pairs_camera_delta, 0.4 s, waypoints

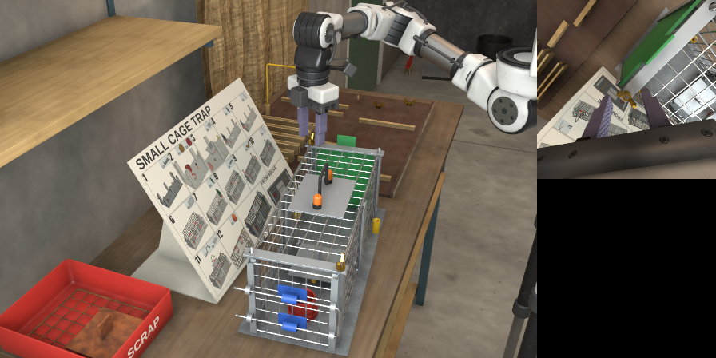R 92 -94 1237, 2 86 51, 60 40 -70, 43. Base. Camera 732, -2 -86 -51

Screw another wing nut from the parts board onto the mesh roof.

position x=+1 y=+0 z=+0 rotation rx=-1.0 ry=-42.9 rz=-25.3 | base forward=+0 left=+0 turn_left=+0.0
